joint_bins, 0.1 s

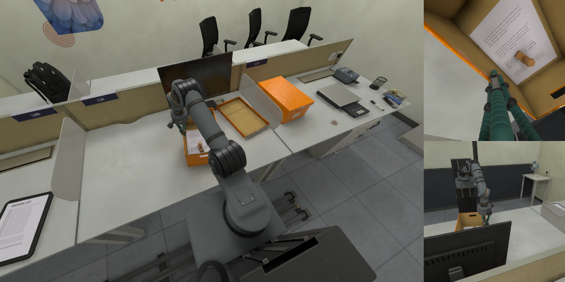R joints -2 -8 64 72 -13 50 8, 671 86 132, 1 0 -100, -19 -98 0, 8. Torso joints 855. Base. Camera 8 142 929, 54 -21 -81, -37 -93 0

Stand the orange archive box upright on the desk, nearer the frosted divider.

126 127 126 127 127 132 129 0 128 128 128 128
